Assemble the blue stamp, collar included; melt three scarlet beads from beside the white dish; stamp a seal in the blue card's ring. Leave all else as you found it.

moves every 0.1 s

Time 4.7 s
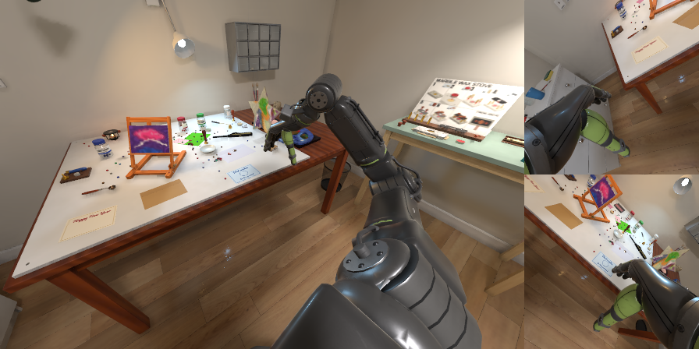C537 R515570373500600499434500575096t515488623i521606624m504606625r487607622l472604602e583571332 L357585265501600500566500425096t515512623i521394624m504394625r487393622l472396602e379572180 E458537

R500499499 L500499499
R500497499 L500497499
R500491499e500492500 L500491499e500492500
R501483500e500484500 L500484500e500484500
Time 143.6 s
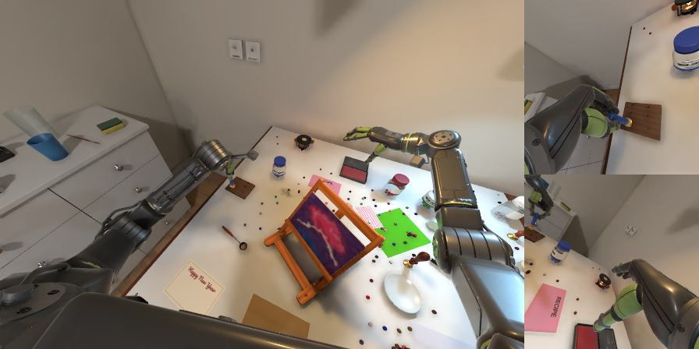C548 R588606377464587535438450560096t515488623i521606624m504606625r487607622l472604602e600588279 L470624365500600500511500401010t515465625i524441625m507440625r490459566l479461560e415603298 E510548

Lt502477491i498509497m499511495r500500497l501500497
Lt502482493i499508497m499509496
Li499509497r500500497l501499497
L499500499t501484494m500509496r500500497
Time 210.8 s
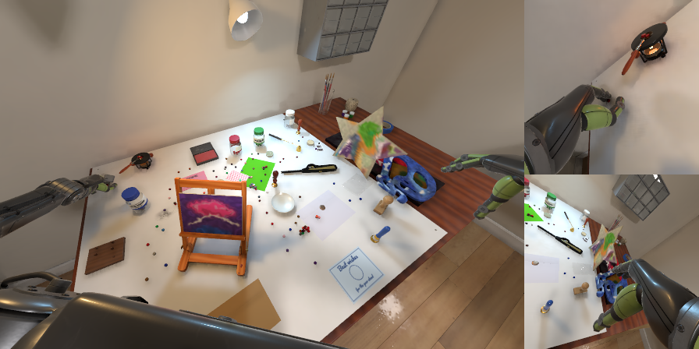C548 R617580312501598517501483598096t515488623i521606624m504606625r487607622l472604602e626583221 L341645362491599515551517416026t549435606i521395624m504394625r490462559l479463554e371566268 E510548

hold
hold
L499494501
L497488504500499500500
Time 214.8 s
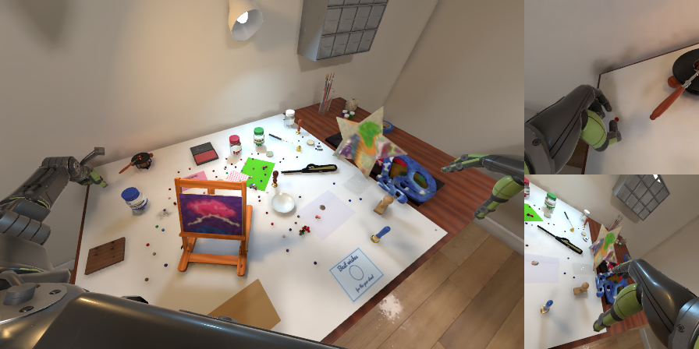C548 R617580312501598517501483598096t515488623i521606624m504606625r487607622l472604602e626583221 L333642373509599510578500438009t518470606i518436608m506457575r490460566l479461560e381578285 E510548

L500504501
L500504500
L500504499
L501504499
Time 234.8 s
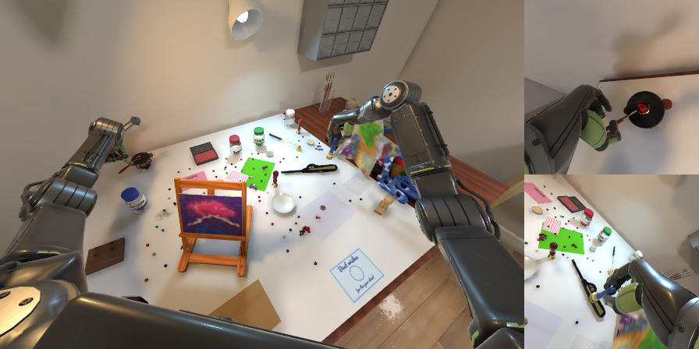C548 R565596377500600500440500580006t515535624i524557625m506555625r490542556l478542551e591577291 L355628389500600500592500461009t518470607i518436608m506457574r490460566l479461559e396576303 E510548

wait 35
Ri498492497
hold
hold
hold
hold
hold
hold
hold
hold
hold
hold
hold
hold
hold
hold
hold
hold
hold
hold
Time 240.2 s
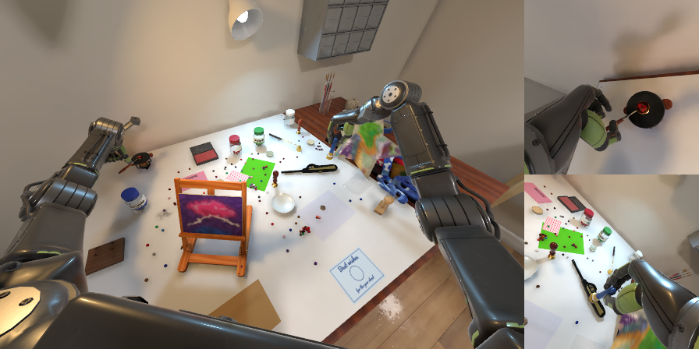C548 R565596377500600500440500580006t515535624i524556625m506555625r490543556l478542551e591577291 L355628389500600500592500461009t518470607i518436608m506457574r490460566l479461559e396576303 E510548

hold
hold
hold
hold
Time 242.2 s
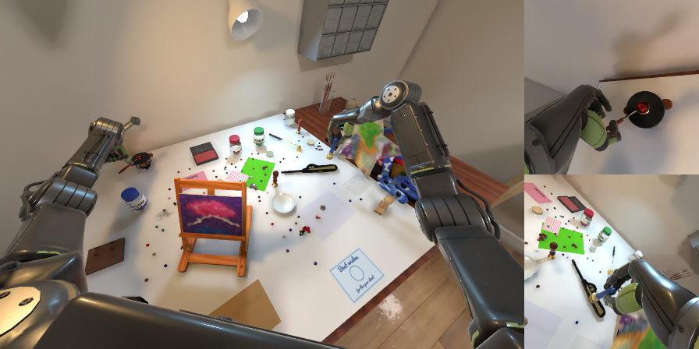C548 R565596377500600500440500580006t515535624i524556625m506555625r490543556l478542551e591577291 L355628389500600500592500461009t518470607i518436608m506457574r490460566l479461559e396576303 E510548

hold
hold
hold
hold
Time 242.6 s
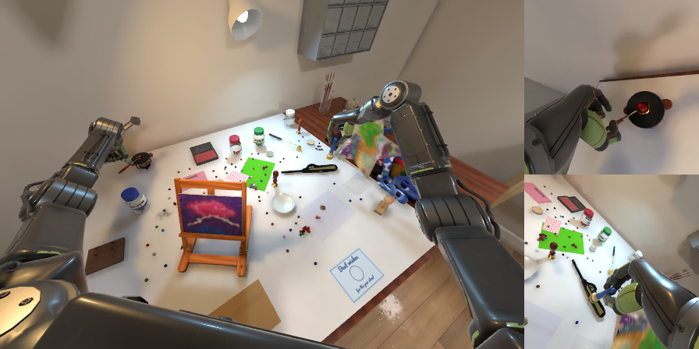C548 R565596377500600500440500580006t515535624i524556625m506555625r490543556l478542551e591577291 L355628389500600500592500461009t518470607i518436608m506457574r490460566l479461559e396576303 E510548

hold
hold
hold
hold
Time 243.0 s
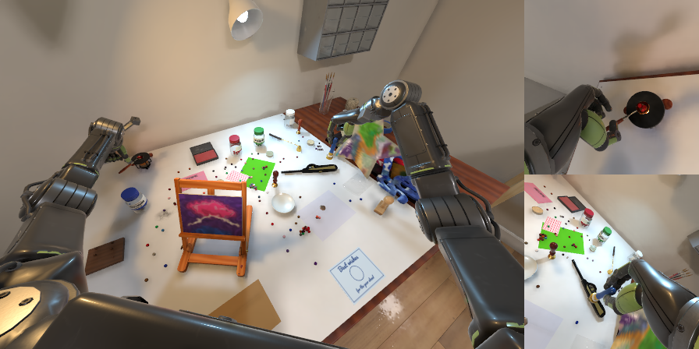C548 R565596377500600500440500580006t515535624i524556625m506555625r490543556l478542551e591577291 L355628389500600500592500461009t518470607i518436608m506457574r490460566l479461559e396576303 E510548

hold
hold
hold
hold
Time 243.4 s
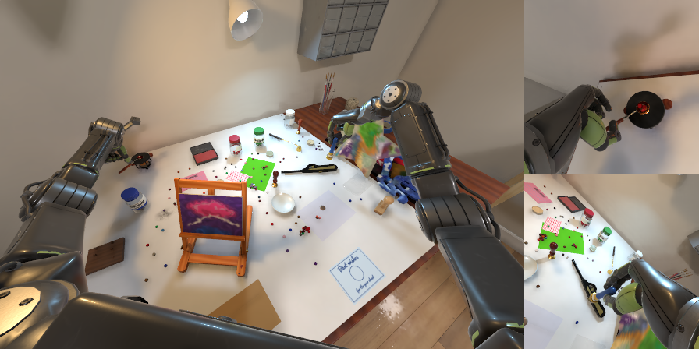C548 R565596377500600500440500580006t515535624i524556625m506555625r490543556l478542551e591577291 L355628389500600500592500461009t518470607i518436608m506457574r490460566l479461559e396576303 E510548

hold
hold
hold
hold
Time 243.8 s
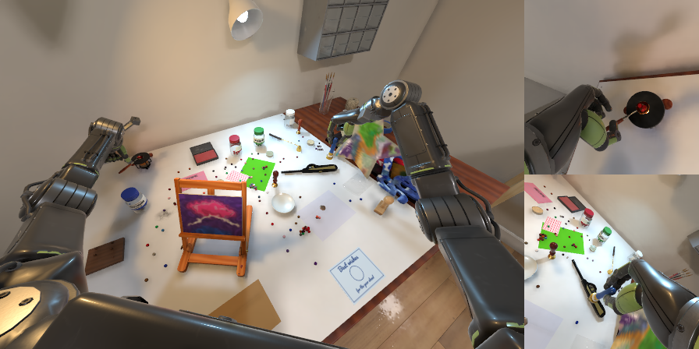C548 R565596377500600500440500580006t515535624i524556625m506555625r490543556l478542551e591577291 L355628389500600500592500461009t518470607i518436608m506457574r490460566l479461559e396576303 E510548

hold
hold
hold
Rt502512497i497492497
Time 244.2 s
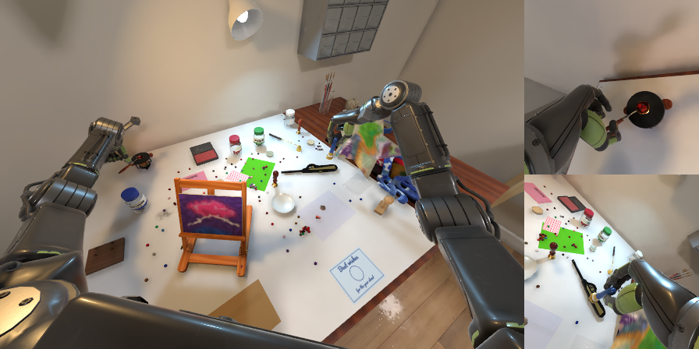C548 R565596377500600500440500580006t515535624i524556625m506555625r490543556l478542551e591577291 L355628389500600500592500461009t518470607i518436608m506457574r490460566l479461559e396576303 E510548

hold
hold
hold
hold
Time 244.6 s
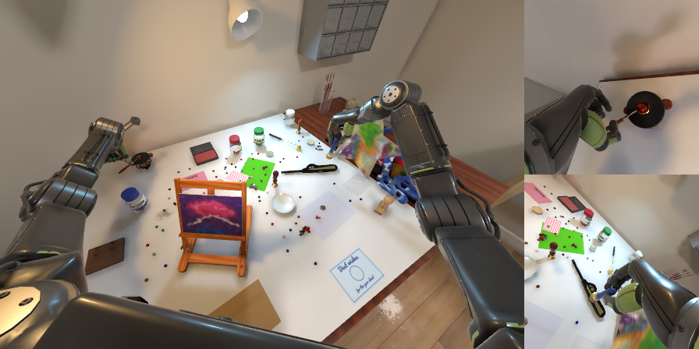C548 R565596377500600500440500580006t516534624i523557625m506555625r490543556l478542551e591577291 L355628389500600500592500461009t518470607i518436608m506457574r490460566l479461559e396576303 E510548

hold
hold
hold
hold
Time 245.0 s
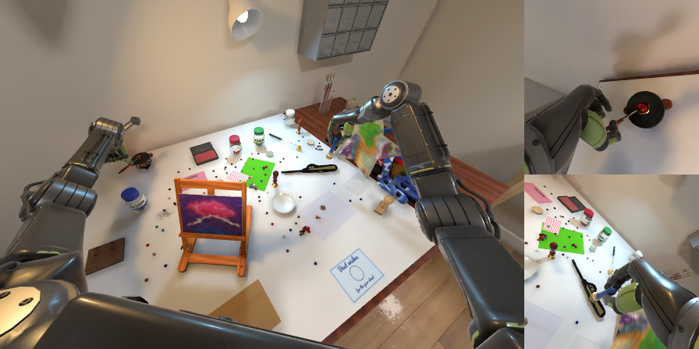C548 R565596377500600500440500580006t516534624i523557625m506555625r490543556l478542551e591577291 L355628389500600500592500461009t518470607i518436608m506457574r490460566l479461559e396576303 E510548

Rt500512496i499492497
hold
hold
hold
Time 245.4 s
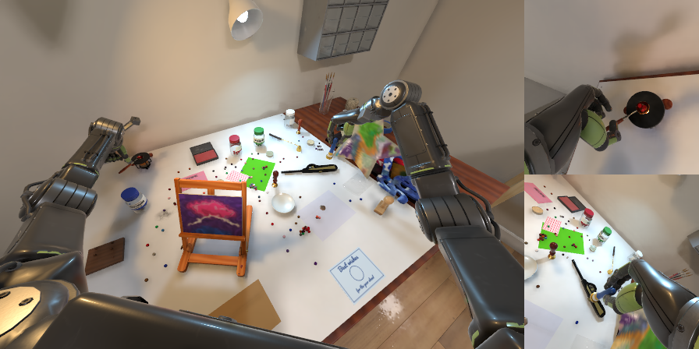C548 R565596377500600500440500580006t515534624i524557625m506555625r490543556l478542551e591577291 L355628389500600500592500461009t518470607i518436608m506457574r490460566l479461559e396576303 E510548

hold
hold
hold
hold
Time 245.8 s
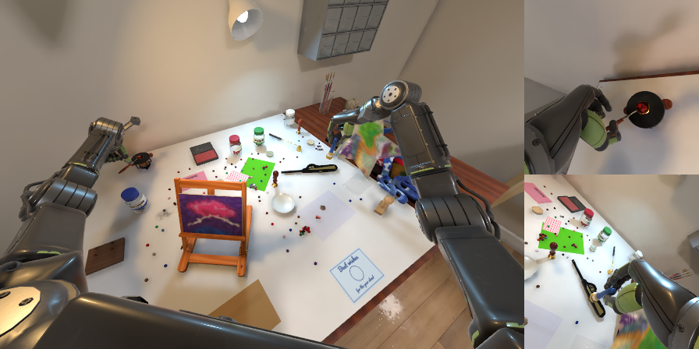C548 R565596377500600500440500580006t515534624i524557625m506555625r490543556l478542551e591577291 L355628389500600500592500461009t518470607i518436608m506457574r490460566l479461559e396576303 E510548

hold
hold
hold
hold
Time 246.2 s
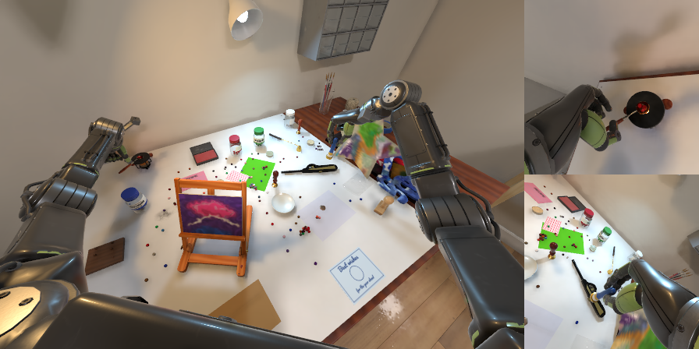C548 R565596377500600500440500580006t515534624i524557625m506555625r490543556l478542551e591577291 L355628389500600500592500461009t518470607i518436608m506457574r490460566l479461559e396576303 E510548

hold
hold
hold
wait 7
Rt499512496m500496498
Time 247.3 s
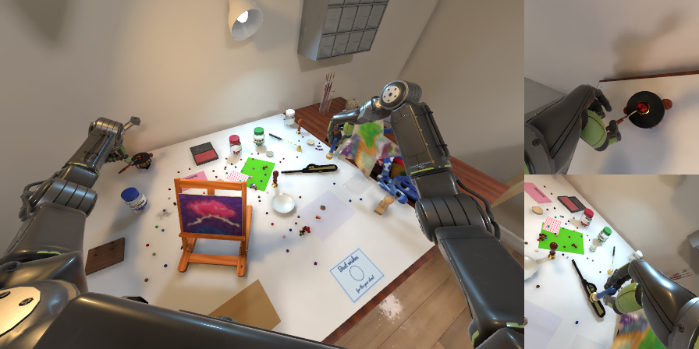C548 R565596377500600500440500580006t515534624i524557625m506555625r490543556l478542551e591577291 L355628389500600500592500461009t518470607i518436608m506457574r490460566l479461559e396576303 E510548

hold
hold
hold
hold
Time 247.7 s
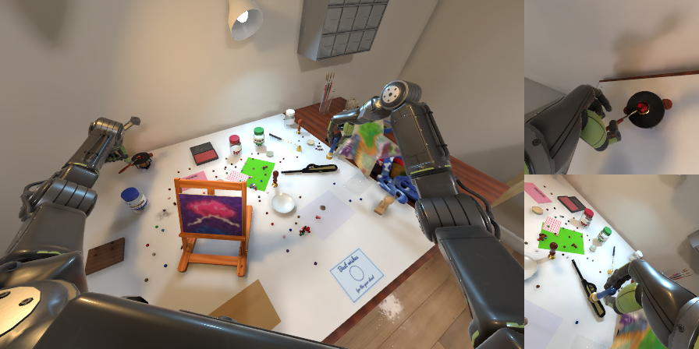C548 R565596377500600500440500580006t514535624i524557625m506556626r490543556l478542551e591577291 L355628389500600500592500461009t518470607i518436608m506457574r490460566l479461559e396576303 E510548

hold
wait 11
Rt502512496m500494497
hold
hold
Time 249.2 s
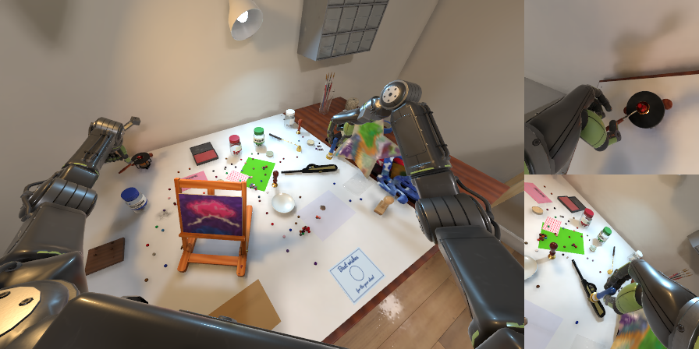C548 R565596377500600500440500580006t515535624i524557625m506555625r490543556l478542551e591577291 L355628389500600500592500461009t518470607i518436608m506457574r490460566l479461559e396576303 E510548

hold
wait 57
Ri499493498m500495498
hold
hold
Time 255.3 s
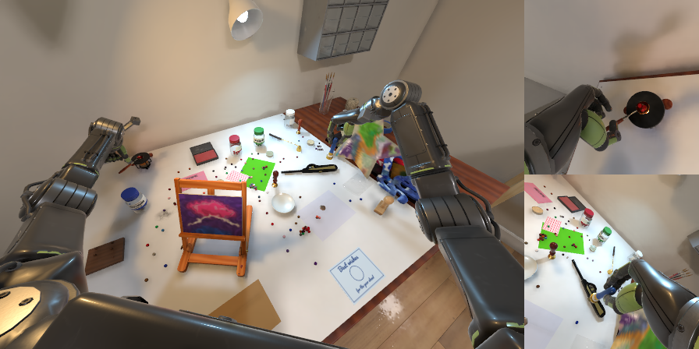C548 R565596377500600500440500580006t515535624i524557626m506556626r490543556l478542551e591577291 L355628389500600500592500461009t518470607i518436608m506457574r490460566l479461559e396576303 E510548

hold
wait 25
Rt502512496i498492497
hold
hold
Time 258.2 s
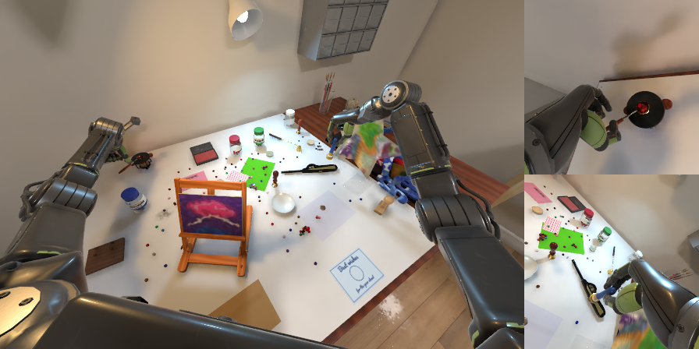C548 R565596377500600500440500580006t515535624i524557626m506556626r490543556l478542551e591577291 L355628389500600500592500461009t518470607i518436608m506457574r490460566l479461559e396576303 E510548

hold
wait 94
Rt503512497i497491497
hold
hold
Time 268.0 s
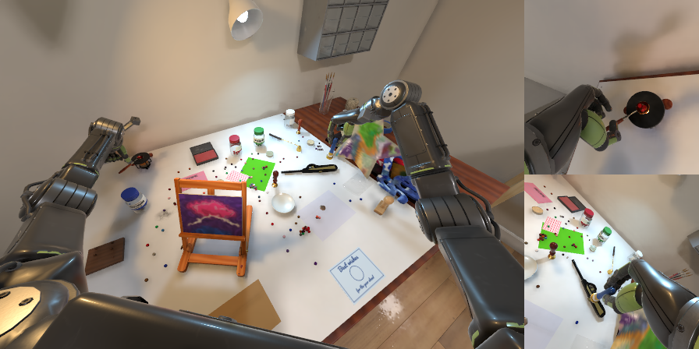C548 R565596377500600500440500580006t516534624i523557626m506555625r490543556l478542551e591577291 L355628389500600500592500461009t518470607i518436608m506457574r490460566l479461559e396576303 E510548

hold
hold
Rt501512495m500496498
hold
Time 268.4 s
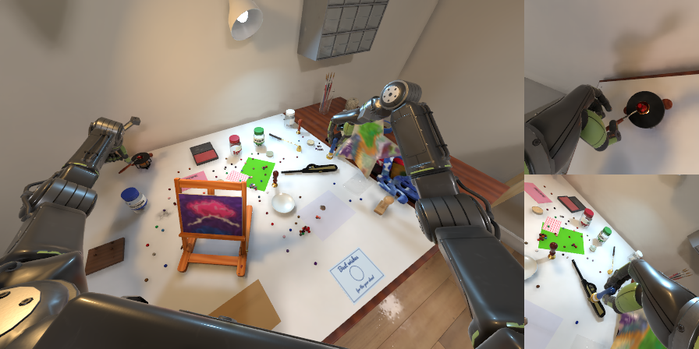C548 R565596377500600500440500580006t517535624i523557626m506555625r490543556l478542551e591577291 L355628389500600500592500461009t518470607i518436608m506457574r490460566l479461559e396576303 E510548

hold
hold
Rt500512496i499491496
hold
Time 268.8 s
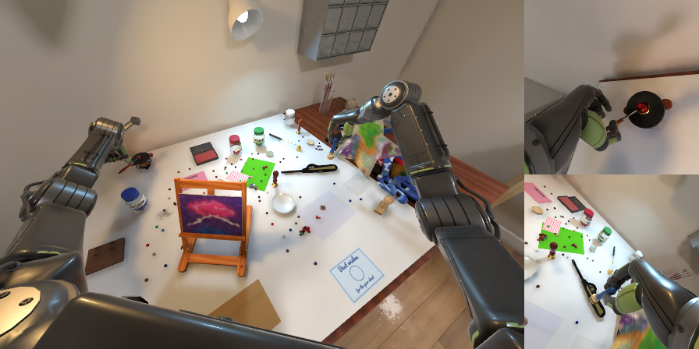C548 R565596377500600500440500580006t516534624i523557626m506555625r490543556l478542551e591577291 L355628389500600500592500461009t518470607i518436608m506457574r490460566l479461559e396576303 E510548

hold
hold
hold
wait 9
Rt499512497
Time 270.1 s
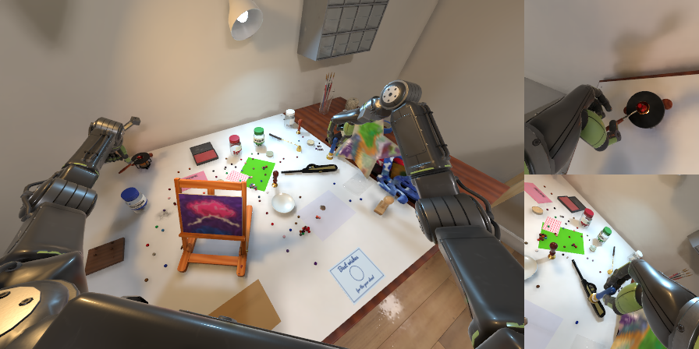C548 R565596377500600500440500580006t516534624i524556625m506555625r490543556l478542551e591577291 L355628389500600500592500461009t518470607i518436608m506457574r490460566l479461559e396576303 E510548

hold
hold
hold
hold
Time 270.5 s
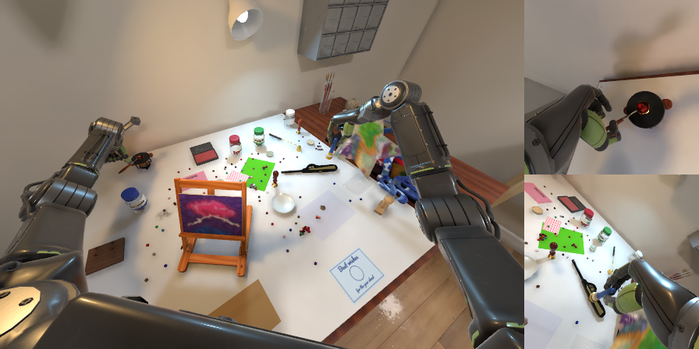C548 R565596377500600500440500580006t515534624i524556625m506555625r490543556l478542551e591577291 L355628389500600500592500461009t518470607i518436608m506457574r490460566l479461559e396576303 E510548

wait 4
Rt502512496
hold
hold
hold
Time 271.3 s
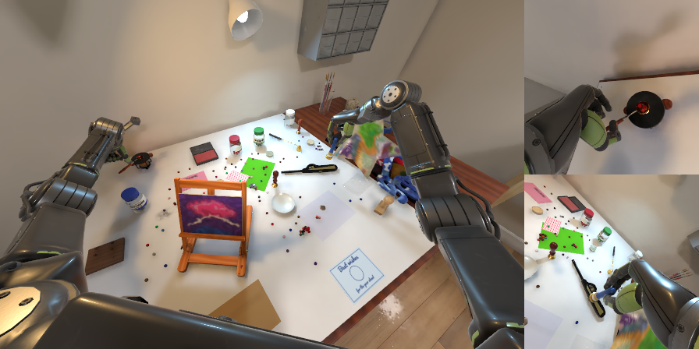C548 R565596377500600500440500580006t515534624i524556625m506555625r490543556l478542551e591577291 L355628389500600500592500461009t518470607i518436608m506457574r490460566l479461559e396576303 E510548

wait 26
Rt502513496i498493498
hold
hold
hold
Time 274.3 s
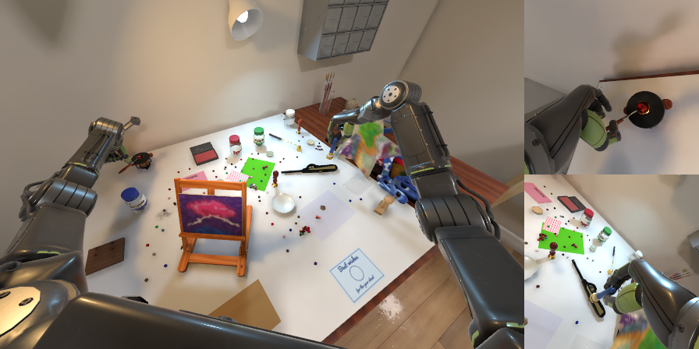C548 R565596377500600500440500580006t515535624i524557626m506555626r490543556l478542551e591577291 L355628389500600500592500461009t518470607i518436608m506457574r490460566l479461559e396576303 E510548

hold
hold
hold
hold
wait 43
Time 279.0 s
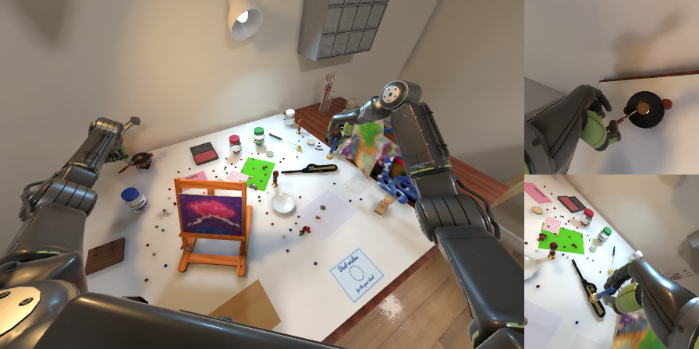C548 R565596377500600500440500580006t516535624i524557626m506555626r490543556l478542551e591577291 L355628389500600500592500461009t518470607i518436608m506457574r490460566l479461559e396576303 E510548

Rt500512496i498492497m500496499
hold
hold
hold
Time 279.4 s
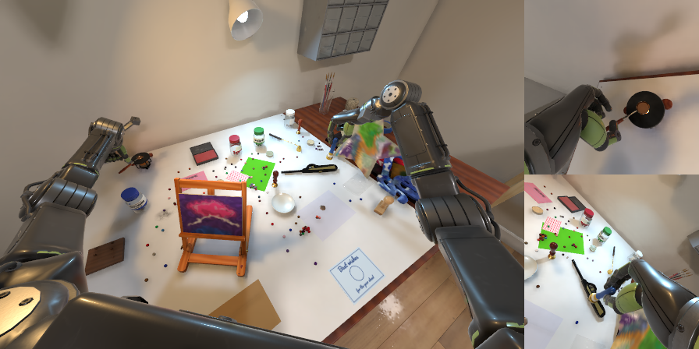C548 R565596377500600500440500580006t515535624i524557626m506556626r490543556l478542551e591577291 L355628389500600500592500461009t518470607i518436608m506457574r490460566l479461559e396576303 E510548

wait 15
Rt502512496m499495497
hold
hold
hold
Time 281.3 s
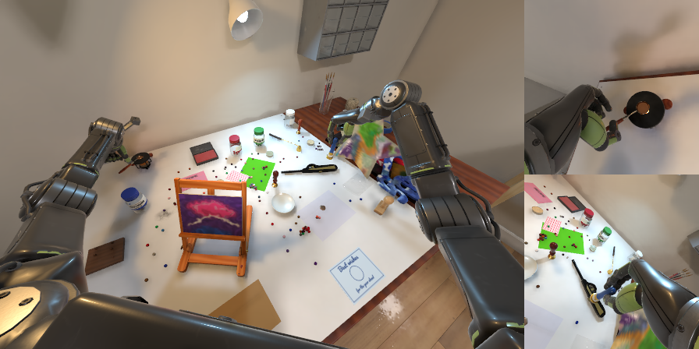C548 R565596377500600500440500580006t515535624i524557626m506555625r490543556l478542551e591577291 L355628389500600500592500461009t518470607i518436608m506457574r490460566l479461559e396576303 E510548

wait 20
Rt501512496m500496499
hold
hold
hold
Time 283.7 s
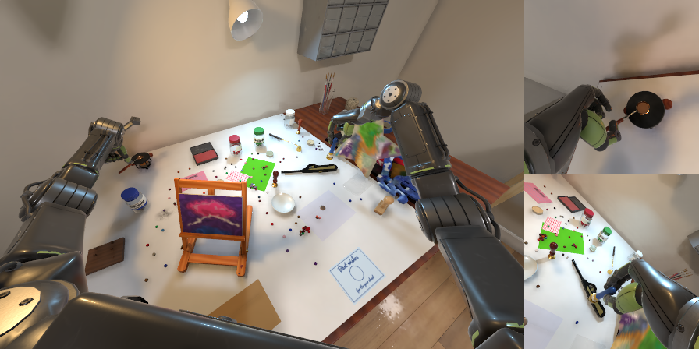C548 R565596377500600500440500580006t515535624i524557626m506556626r490543556l478542551e591577291 L355628389500600500592500461009t518470607i518436608m506457574r490460566l479461559e396576303 E510548

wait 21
Rt500511496m500495497
hold
hold
hold
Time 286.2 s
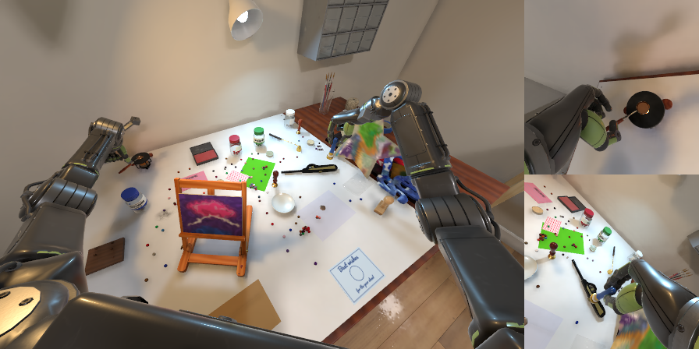C548 R565596377500600500440500580006t514535624i524557625m506555625r490543556l478542551e591577291 L355628389500600500592500461009t518470607i518436608m506457574r490460566l479461559e396576303 E510548

hold
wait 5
L502505497
L502511496499501500500
L502512497
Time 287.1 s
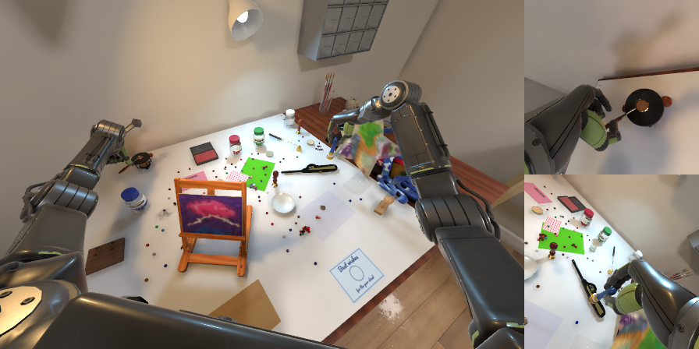C548 R565596377500600500440500580006t514535624i524557625m506555625r490543556l478542551e591577291 L355631388500600500592500460009t518470607i518436608m506457574r490460566l479461559e396577303 E510548

L502510498
L501509498
L501507498
hold
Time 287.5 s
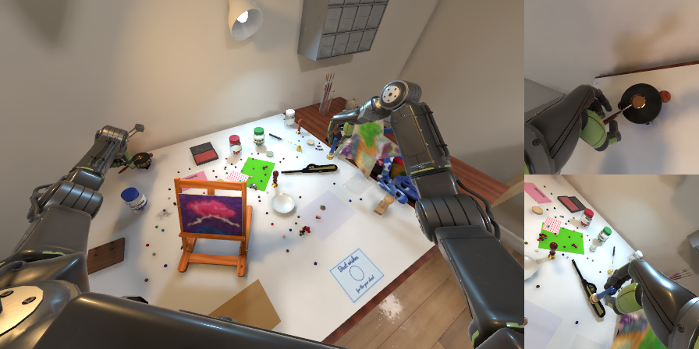C548 R565596377500600500440500580006t514535624i524557625m506555625r490543556l478542551e591577291 L356635388500600499592500460009t518470607i518436608m506457574r490460566l479461559e397579303 E510548

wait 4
L501498498
hold
hold
hold
Lt500495500i500505500
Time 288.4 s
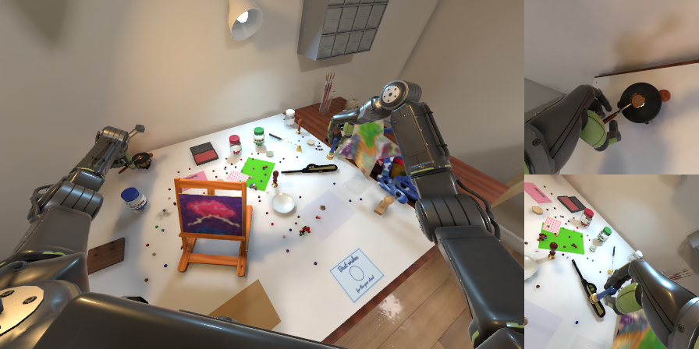C548 R565596377500600500440500580006t514535624i524557625m506555625r490543556l478542551e591577291 L356635388500600499592500460009t518470607i518436608m506457574r490460566l479461559e397579303 E510548

hold
Li501505500
Li501506500
Li501506500
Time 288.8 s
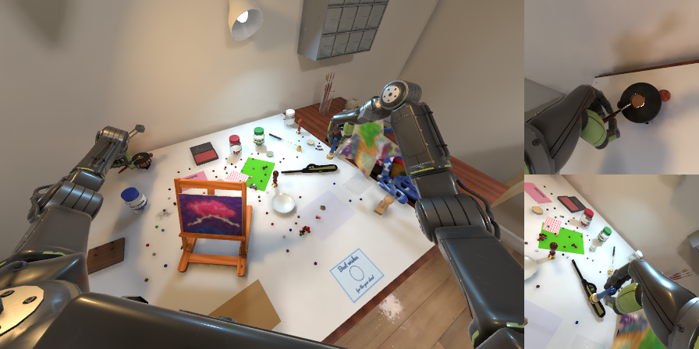C548 R565596377500600500440500580006t514535624i524557625m506555625r490543556l478542551e591577291 L356635388500600499592500460000t518465607i519442608m506457574r490460566l479461559e397579303 E510548

Lt500503500i500506500
Lt500504499i500503499
Lt500499498i500502498m500500499
Lt500494498i501504497m500500497r500500497l500500498
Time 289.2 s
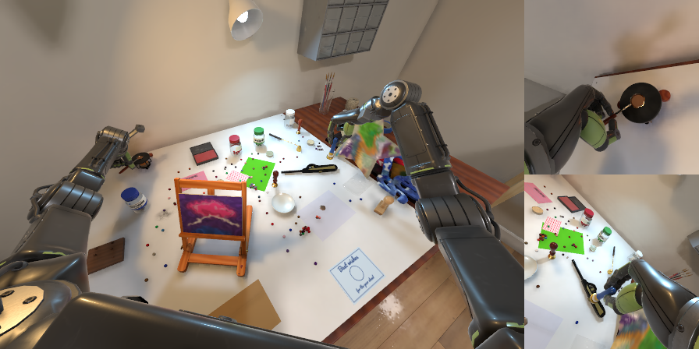C548 R565596377500600500440500580006t514535624i524557625m506555625r490543556l478542551e591577291 L356635388500600499592500460000t518467606i519446608m506457574r490460566l479461559e397579303 E510548

Lt501493498i501505497l501500497
Rt502511497 Lm500500497r500500497
Lm500500497r500500497l501499498
Lt500495498i501505498m500500497r500500497l501499498
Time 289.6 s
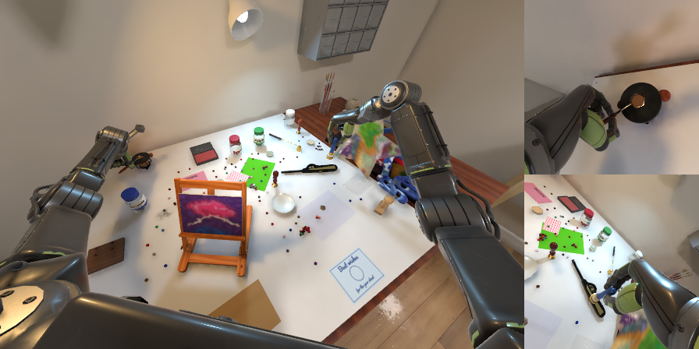C548 R565596377500600500440500580006t515534624i524557625m506555625r490543556l478542551e591577291 L356635388500600499592500460000t518465606i519447607m506457570r490460562l479460556e397579303 E510548

Lm500500497l500500498
Lm500500497r500500497l500500498
Rm500496499
Lm500500497r500499497l500499498
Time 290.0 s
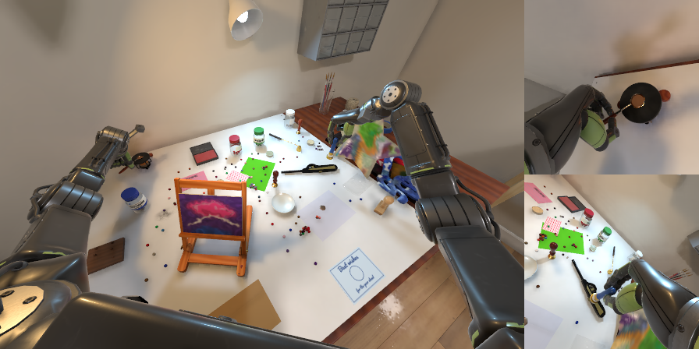C548 R565596377500600500440500580006t515534624i524557625m506555626r490543556l478542551e591577291 L356635388500600499592500460000t518465606i519447608m506457567r490460559l479460553e397579303 E510548

hold
hold
Lm500499498r500499499l500499498
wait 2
L501493498m500499499r500499499
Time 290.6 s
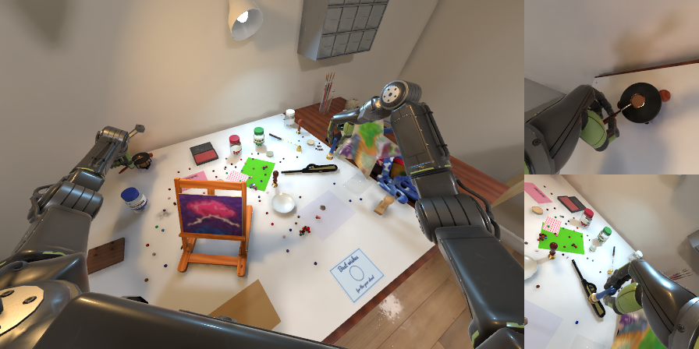C548 R565596377500600500440500580006t515534624i524557625m506555626r490543556l478542551e591577291 L356635388500600499592500460000t518465606i519447608m506456563r490458557l478458551e397579303 E510548

L501488498e496494499
L501485498
L501485498
L502481496502503499500
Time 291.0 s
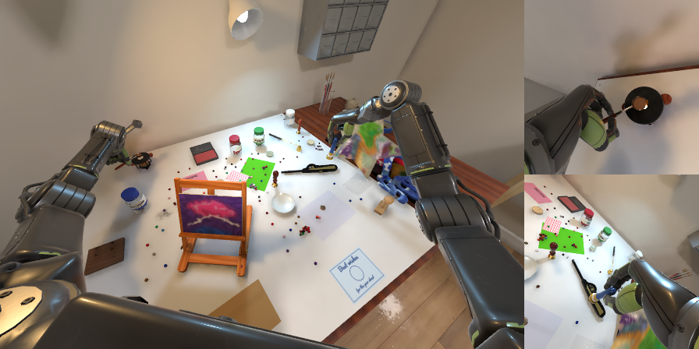C548 R565596377500600500440500580006t515534624i524557625m506555626r490543556l478542551e591577291 L356630387500600499592500460000t517465606i519447608m506455563r490458556l478458551e395577302 E510548

L503475492503506498500
L502471484503506498500
L501469477503505499500
L500472467502503499500
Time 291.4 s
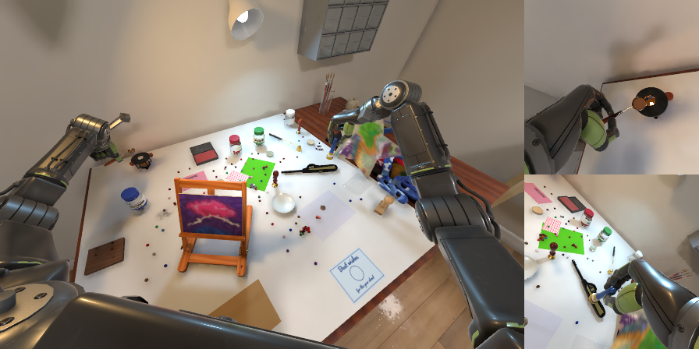C548 R565596377500600500440500580006t515534624i524557625m506555626r490543556l478542551e592577291 L357618380502600504588501452000t517465606i519447608m506455563r490458556l478458551e384574291 E510548

L499477459501502499500
L497480455
L497480454
L498481457
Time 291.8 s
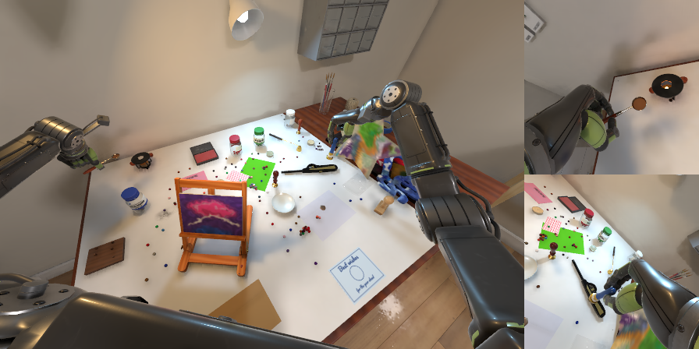C548 R566596378500600500440500580006t515534624i524557625m506555626r490543556l478542551e592577291 L356609362502600505587501451000t517465606i519447608m506455563r490458556l478458551e371560272 E510548

L499483462
L499486469e498448479
R501499499 L499489477e501466484
L499493487e501484492
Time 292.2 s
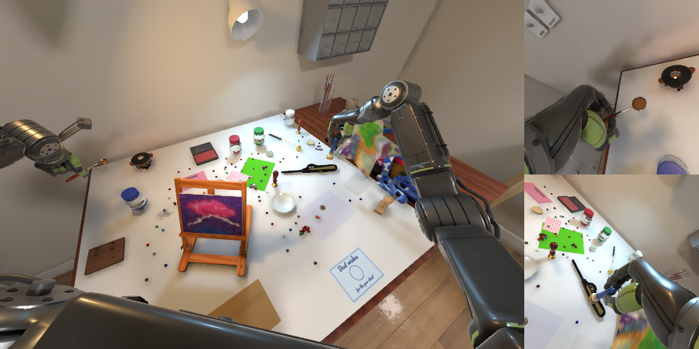C548 R565596378500600500440500580006t515534624i524557625m506555626r490543556l478542551e591577292 L355605350502600504587500451000t517465606i519447608m506455563r490458556l478458551e369538262 E510548

Le500497497
hold
hold
hold
Rt500511496m500496497
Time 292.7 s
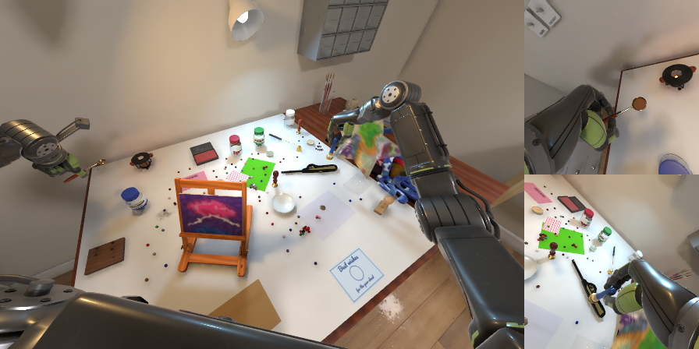C548 R565596378500600500440500580006t515534624i524557625m506555626r490543556l478542551e591577291 L355605350503600504587500451000t517465606i519447608m506455563r490458556l478458551e369537261 E510548

B498498500
B493492500
B485484500
B477475501
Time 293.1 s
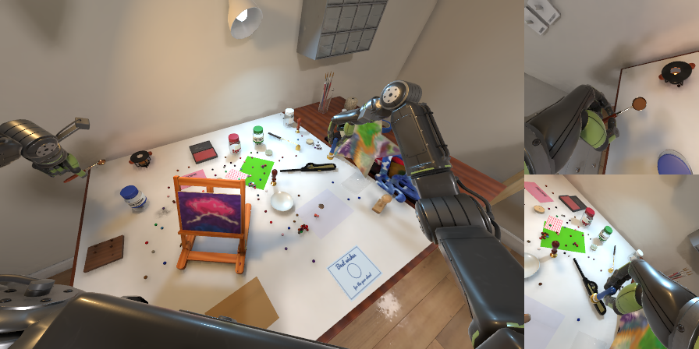C549 R566596377500600500440500580006t514535624i524556625m506556625r490543556l478542551e594577289 L355605349503600504587499451000t517465606i519447608m506455563r490458556l478458551e371536258 E510548

B469467501
L503496496 B464461501
B460457501
Lt502495498r499499500 B457454501
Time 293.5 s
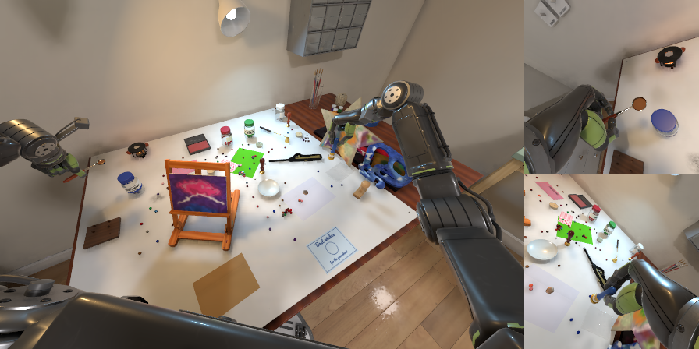C548 R566596377500600500440499580006t514535624i524556625m506556625r490543556l478542551e594577288 L355604349503600504587500451000t517465606i519447608m506455563r490458556l478458551e371536257 E510548

B455453501
B456453502
B458454502
B461458501
